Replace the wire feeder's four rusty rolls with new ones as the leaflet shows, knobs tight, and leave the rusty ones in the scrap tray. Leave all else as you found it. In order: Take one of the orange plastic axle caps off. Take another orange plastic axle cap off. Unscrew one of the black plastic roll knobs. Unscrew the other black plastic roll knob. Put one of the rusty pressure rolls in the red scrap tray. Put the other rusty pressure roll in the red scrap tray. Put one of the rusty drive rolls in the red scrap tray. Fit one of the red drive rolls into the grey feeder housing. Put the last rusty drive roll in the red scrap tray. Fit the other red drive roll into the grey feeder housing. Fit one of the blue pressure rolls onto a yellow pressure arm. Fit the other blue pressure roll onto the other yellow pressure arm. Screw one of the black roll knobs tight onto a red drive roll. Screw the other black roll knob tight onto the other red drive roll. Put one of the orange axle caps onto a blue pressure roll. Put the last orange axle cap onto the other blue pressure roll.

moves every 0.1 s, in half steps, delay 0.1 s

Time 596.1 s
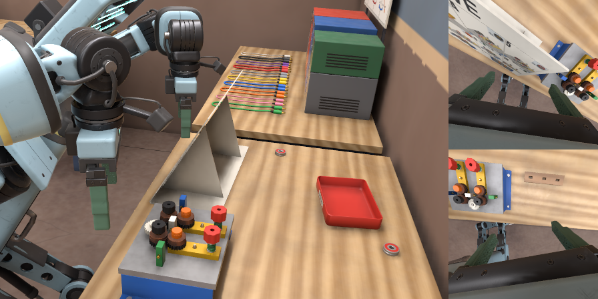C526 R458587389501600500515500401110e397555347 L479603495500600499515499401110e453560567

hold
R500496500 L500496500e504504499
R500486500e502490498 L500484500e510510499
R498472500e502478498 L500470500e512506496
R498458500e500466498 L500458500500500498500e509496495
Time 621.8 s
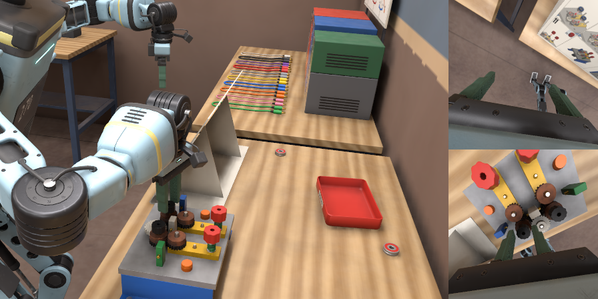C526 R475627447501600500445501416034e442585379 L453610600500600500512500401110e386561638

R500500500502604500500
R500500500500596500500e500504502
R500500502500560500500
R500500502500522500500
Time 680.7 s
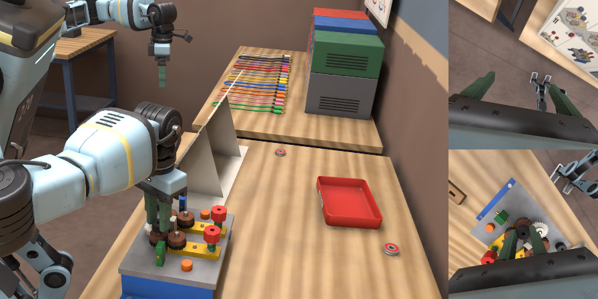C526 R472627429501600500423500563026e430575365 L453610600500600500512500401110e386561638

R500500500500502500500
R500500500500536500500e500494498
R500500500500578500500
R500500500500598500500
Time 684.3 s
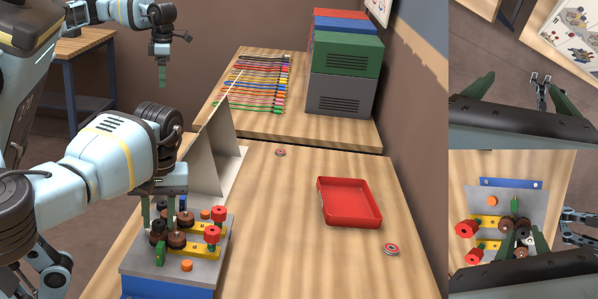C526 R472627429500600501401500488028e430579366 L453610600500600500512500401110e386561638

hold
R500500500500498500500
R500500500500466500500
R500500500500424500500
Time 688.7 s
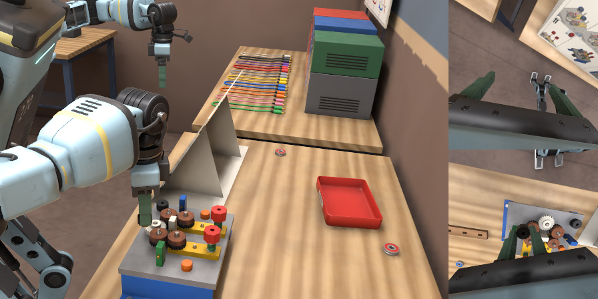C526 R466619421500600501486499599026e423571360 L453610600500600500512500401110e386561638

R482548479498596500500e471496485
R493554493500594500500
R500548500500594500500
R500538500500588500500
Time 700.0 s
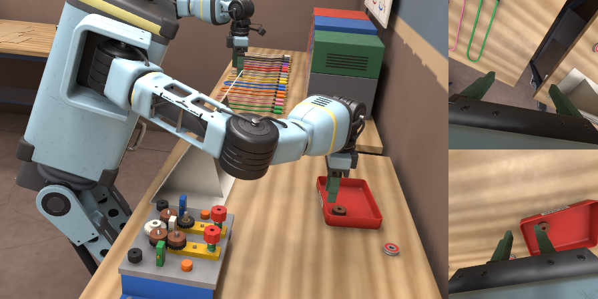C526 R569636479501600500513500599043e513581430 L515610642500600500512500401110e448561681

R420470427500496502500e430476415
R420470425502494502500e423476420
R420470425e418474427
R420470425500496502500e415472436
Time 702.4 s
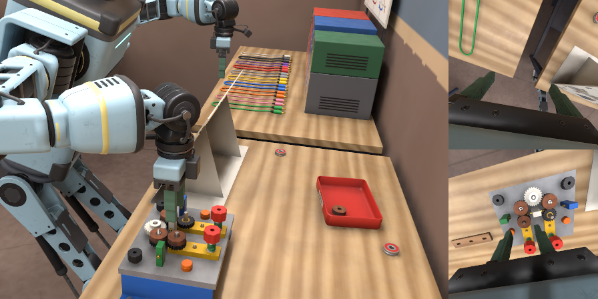C526 R480617427502600501517499599043e412562393 L501609633501600500498500400110e441561680

hold
hold
hold
hold
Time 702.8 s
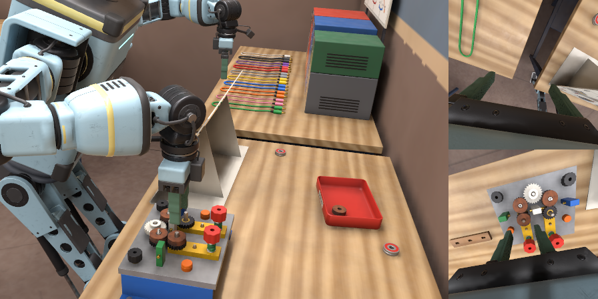C526 R482618427501600501517499599043e413562393 L503610633500600500498500400110e442561680

hold
hold
hold
hold
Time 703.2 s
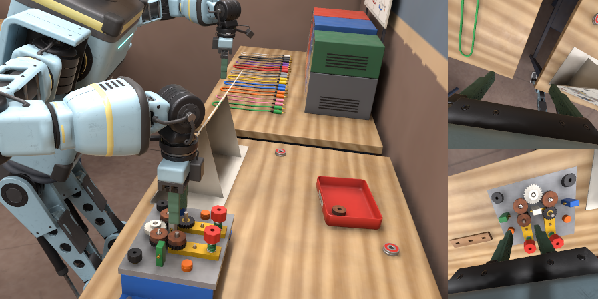C526 R482618427501600501517499599043e412562393 L503610633500600500498500400110e442561680

R501522502
R501542504
R501552504
R501548502
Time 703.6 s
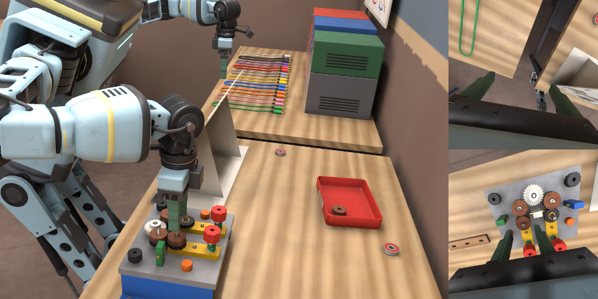C526 R482624428501600501517499599043e413562393 L503610633500600500498500400110e442561680

R500542500
R500532500
R500522500
R500514500
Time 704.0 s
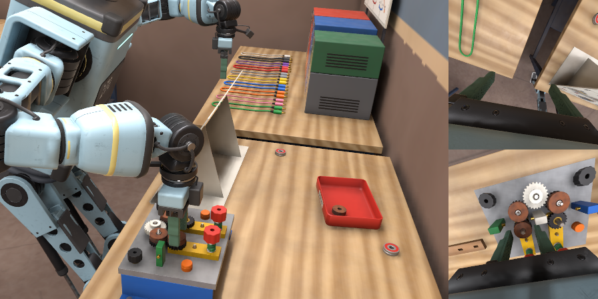C526 R482632428501600501517499599043e414564393 L503610633500600500498500400110e442561680

R500508500
hold
hold
hold
R500500500500500500460
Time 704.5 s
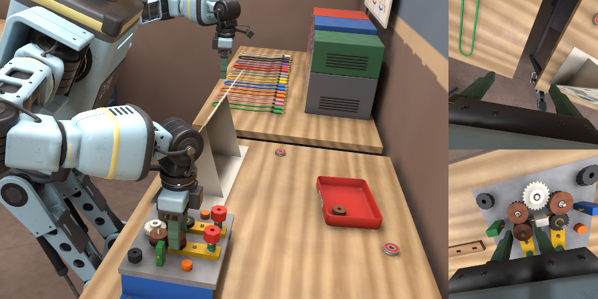C526 R482634428501600501517499599043e415564393 L503610633500600500498500400110e442561680

R500500500500500500460
R500500500500500500460
hold
R500494500
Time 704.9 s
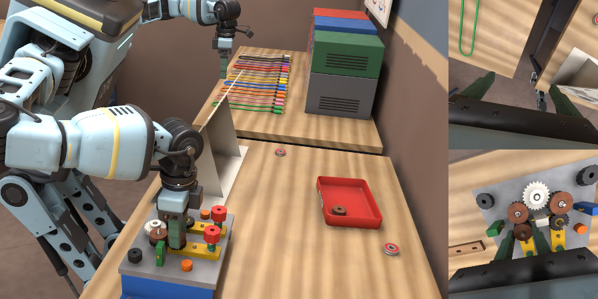C526 R482634428501600501517499599036e415564393 L503610633500600500498500400110e442561680

R500486500
R500474500
R498462501
R507452508
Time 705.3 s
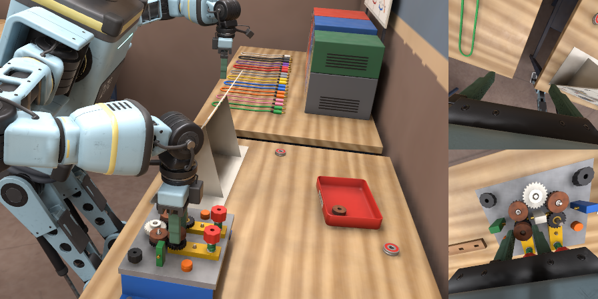C526 R482630428501600501517499599035e414564393 L503610633500600500498500400110e442561680

R521450520
R542462539
R563482557498500501500
R573498569
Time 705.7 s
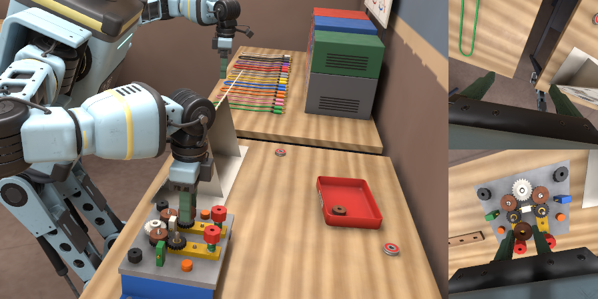C526 R488621434501600501517499599035e420565393 L503610633500600500498500400110e442561680

R576500572e602526528
R574498573
R573498571
R573502571
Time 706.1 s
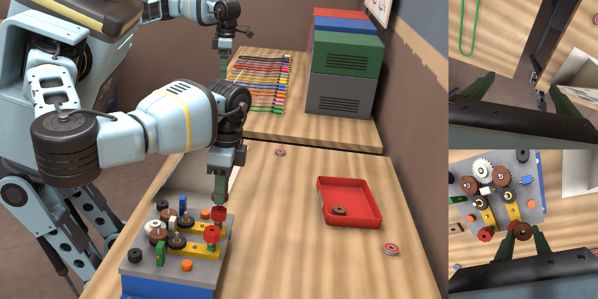C526 R505620450500600500517500599035e443571400 L503610633500600500498500400110e442562680

R573502571
R573510571
R571522569
R568532568499500498500
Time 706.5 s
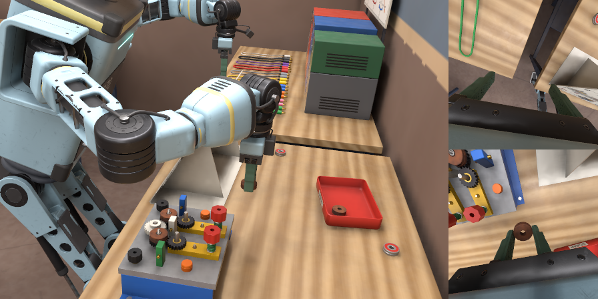C526 R521622465500600500517500599035e462575412 L503610633500600500498500400110e442561680

R570536566
R570538566e558510574
R568538566
R567536564499500498500
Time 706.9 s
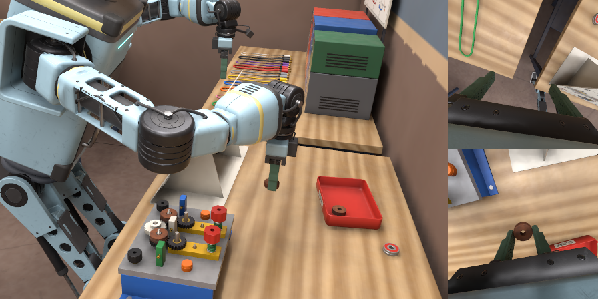C526 R536630480500600500517500599035e476579428 L503610633500600500498500400110e442561680

R567538564
R558532555
R543524541
R526514523
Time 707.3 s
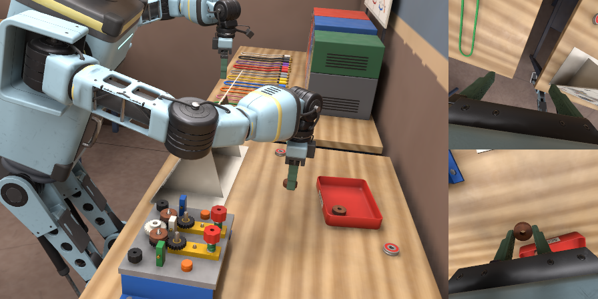C526 R549637493500600500517500599035e486581447 L503610633500600500498500400110e442561680

R511506507
R504502499500500500500
R499500498
hold
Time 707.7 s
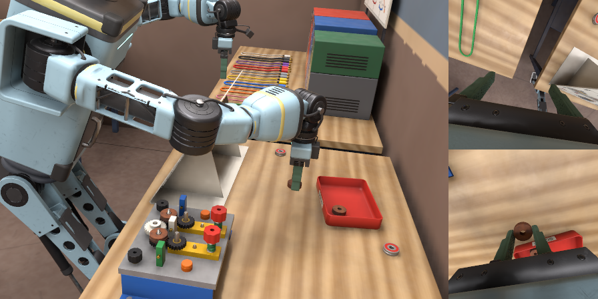C526 R552639494500600500517500599035e487582452 L503610633500600500498500400110e442561680

B504499503
B516497511
B532495522
B544493530
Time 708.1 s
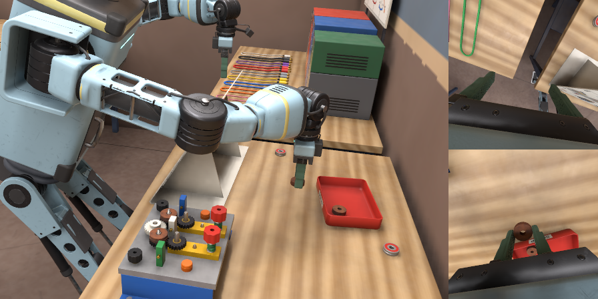C526 R556638497501600500515500599035e491582453 L504609635501600500500500400110e443561680

B549492534
B547492532
B537494526
B521496515
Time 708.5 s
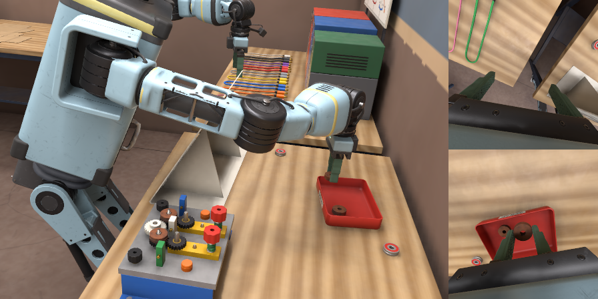C526 R581639509500600500505500600035e519582459 L517610641500600500510500401110e449561681

hold
hold
hold
hold
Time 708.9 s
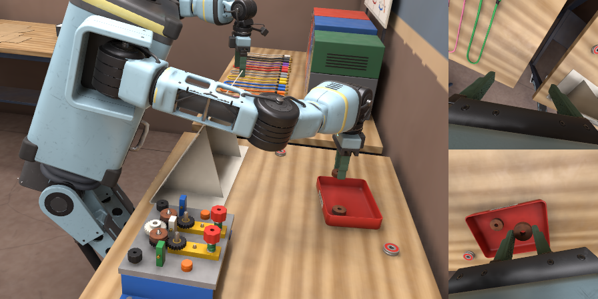C526 R584638512500600500504500600035e527582461 L517609642500600500512500401110e451561681

hold
hold
hold
hold
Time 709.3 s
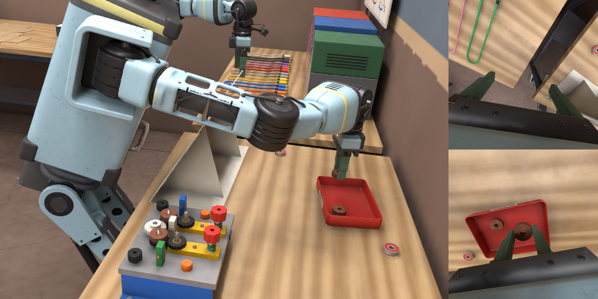C526 R584639512500600500504500600035e526582461 L517610642500600500512500401110e450561681

hold
hold
R500524500
R500546502
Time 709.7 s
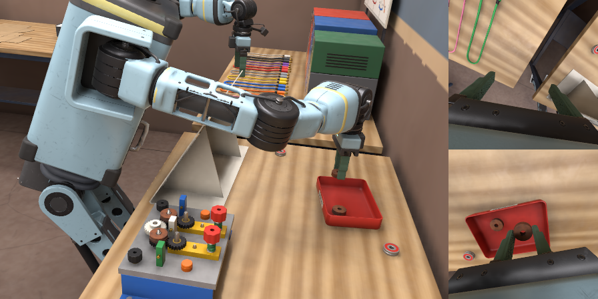C526 R584639512500600500504500600035e526582461 L517610642500600500512500401110e450561681

R498558502
R500552502
R500548500
R500536500
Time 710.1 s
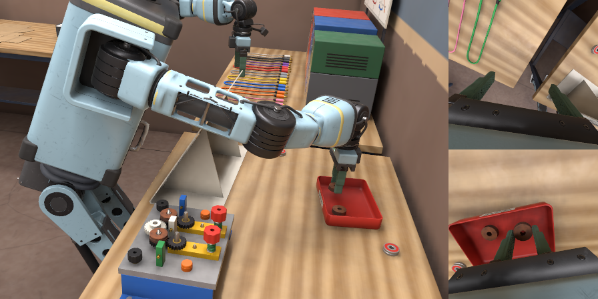C526 R584651512500600500504500600035e525587463 L517610642500600500512500401110e450561681

R500526500
R500514500
R500506500
hold
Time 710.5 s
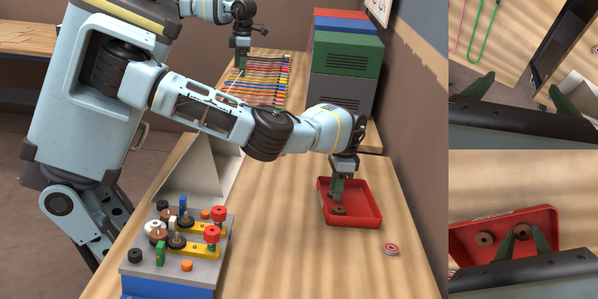C526 R584656512500600500504500600035e525590465 L517610642500600500512500401110e450561681

hold
R500502500500500500510
R500502500500500500508
hold
hold
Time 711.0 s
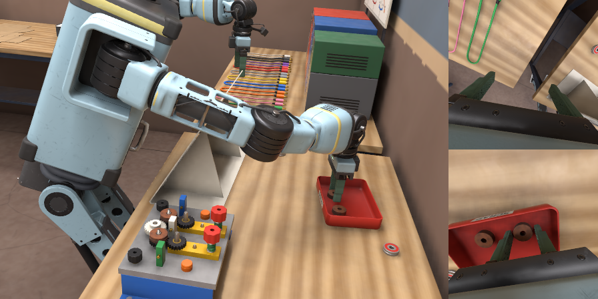C526 R584656512500600500504500600043e525590465 L517610642500600500512500401110e450561681

R500494500
R500484500
R500466498
R500452498
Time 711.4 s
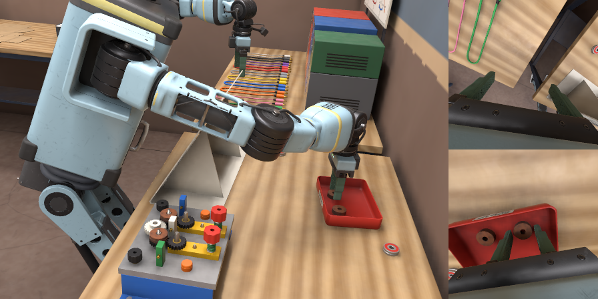C526 R584654512500600500504500600043e525589464 L517610642500600500512500401110e450561681

R492444491500506500500
R475442476500520500500
R458450457500530500500e488480425
R442464439500534502500
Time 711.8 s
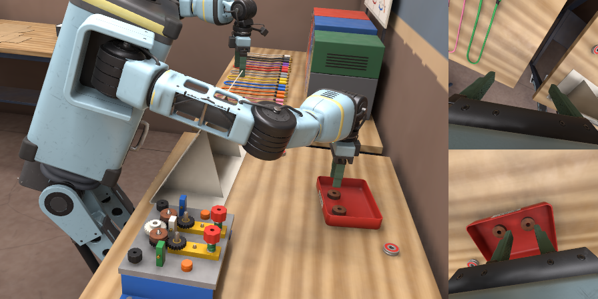C526 R580642508501600500513500599043e525585457 L517610643500600500512500401110e450561681

R434474429500534502500
R430478425500532502500
R430476427500532500500
R430478427500534502500
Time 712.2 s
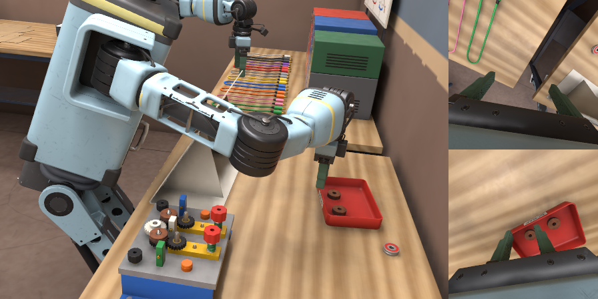C526 R566635493501600500537500593043e518583437 L517610642500600500512500401110e450561681

R430476427502534502500
R430476427500532502500
R430476425500532502500
R430476427500532502500
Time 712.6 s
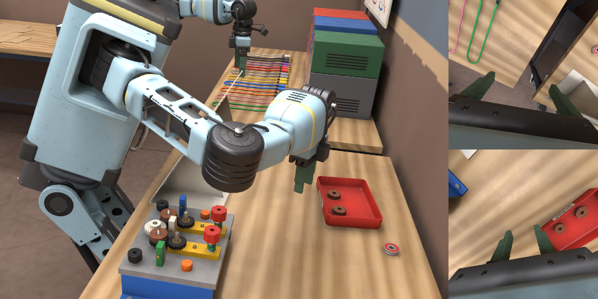C526 R551630477501600500559499581043e506581419 L517610642500600500512500401110e450561681

R430478427500534502500
R430476427500534502500
R430476427500532502500
R432476425500532500500
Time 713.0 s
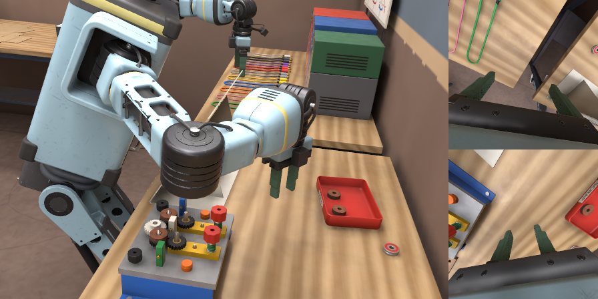C526 R536625462501600501577499564043e489576404 L517610642500600500512500401110e450561681

R432478427500532500500
R432476429500534502500
R443478441500532502500
R457484455500532500500
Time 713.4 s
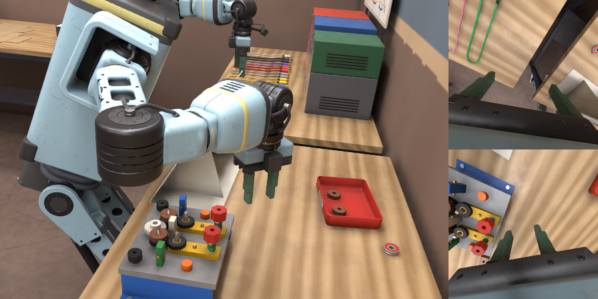C526 R521619446501600501590499543043e467565394 L517610642500600500512500401110e450561681

R475492472500526500500
R490498488
R498500498
hold
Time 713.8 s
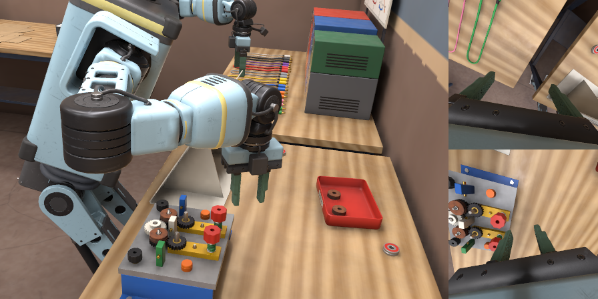C526 R516618441501600501596499529043e457560392 L517610643500600500512500401110e450561681

hold
B496501500
B486504500
B472508500
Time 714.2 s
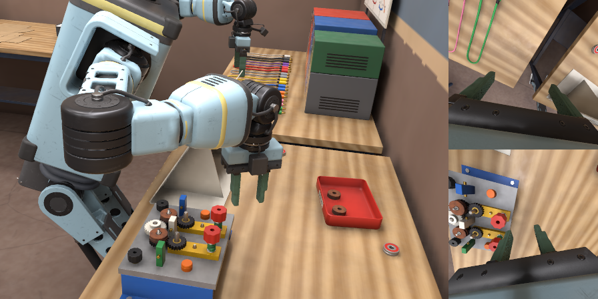C526 R516618441501600501596499530043e456560392 L517610643500600500512500401110e450561681

B458512500
B448514501
B445515501
B446515501
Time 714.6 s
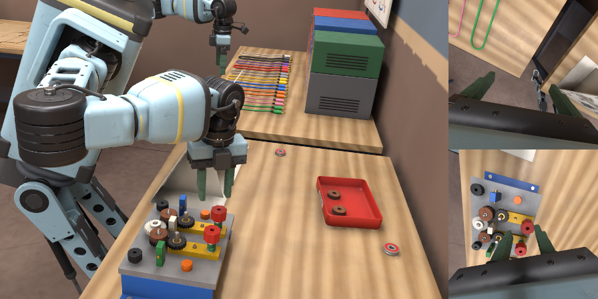C526 R496618445501600501595499530043e440560394 L496610646500600500512500401110e433561683

B451513500
B461511500
B475507500
B489503500
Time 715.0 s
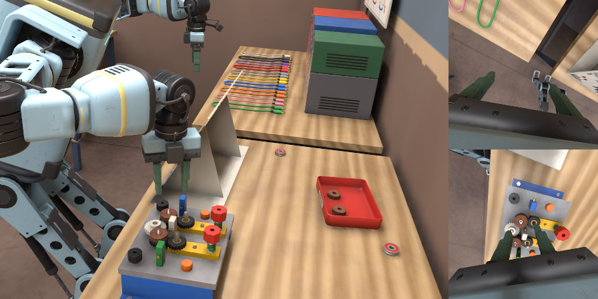C526 R475617448501600501595498530043e418560398 L475609649501600500512500401110e411561687

hold
hold
hold
hold
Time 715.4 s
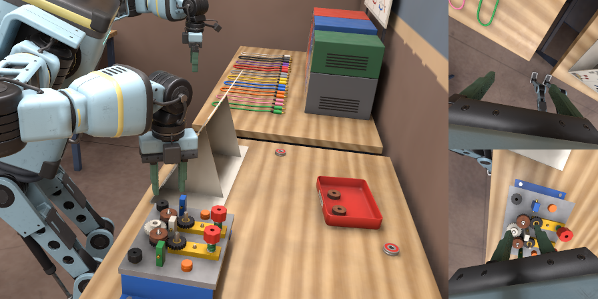C526 R475618448501600501595499530043e415560398 L476610649500600500512500401110e408561687

hold
hold
hold
R502522502
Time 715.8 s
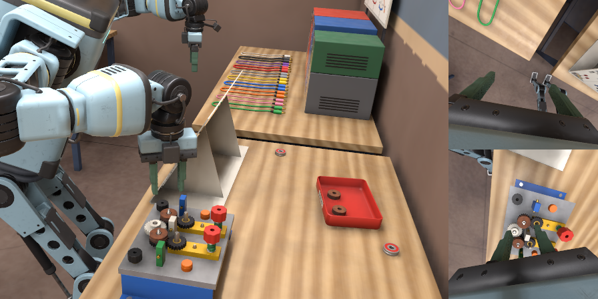C526 R475618448501600501595499530043e415560398 L475610649500600500512500401110e408561687

R502542502
R500552502
R500550500
R500542500
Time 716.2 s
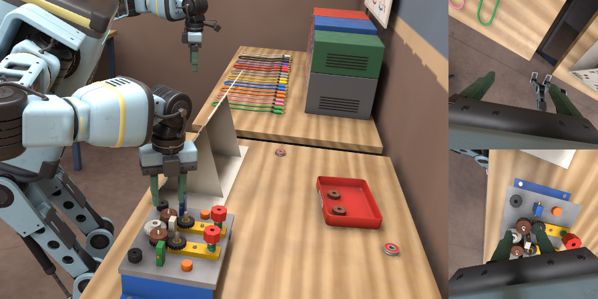C526 R475627448501600501595499530043e416561398 L475610649500600500512500401110e408561687

R500532500
R500522500
R500514502
R500508500
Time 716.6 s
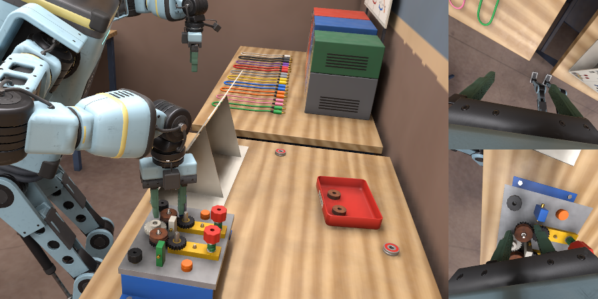C526 R475633448501600501595499530043e418562398 L475610649500600500512500401110e408561687

hold
hold
hold
R500500500500500500460
R500500500500500500460
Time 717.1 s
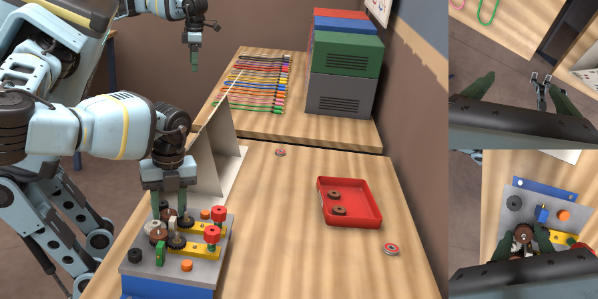C526 R475634448501600501595499530043e418563398 L475610649500600500512500401110e408561687

R500500500500500500463
hold
R500496500
R500486500
R500474500
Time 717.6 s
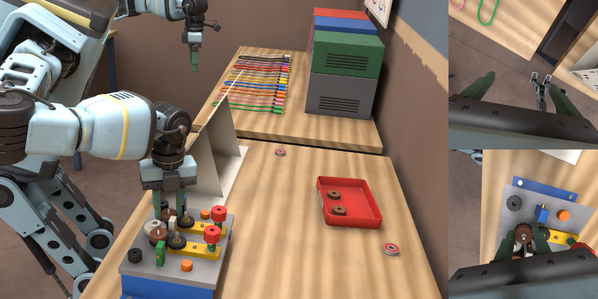C526 R475634448501600501595499530035e418563398 L475610649500600500512500401110e408561687

R500462500
R509452504500496502500
R526448512500488502500
R551462523500484500500
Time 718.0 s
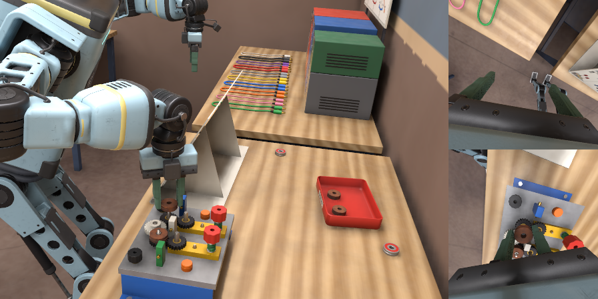C526 R475626448501600501595499531035e417561398 L475610649500600500512500401110e408561687

R575482533500484500500
R589498541500484500500
R595502542498482500500e599540541
R593500542498482498500
